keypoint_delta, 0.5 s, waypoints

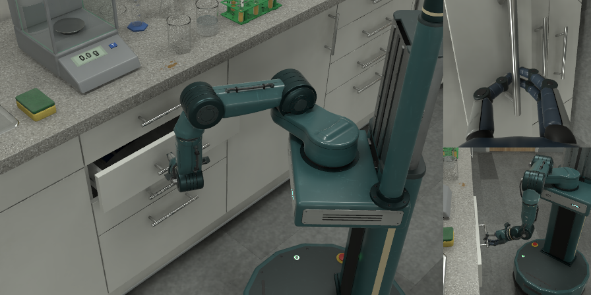R -140 1203 1367, -25 52 82, 39 83 -40, 3, tips 0 -11 121, 10 8 123, -10 3 122. Camera 1853, 0 64 77, 100 0 0

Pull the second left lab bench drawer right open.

R515500484503504497499497501t500524486i500480489m500484491
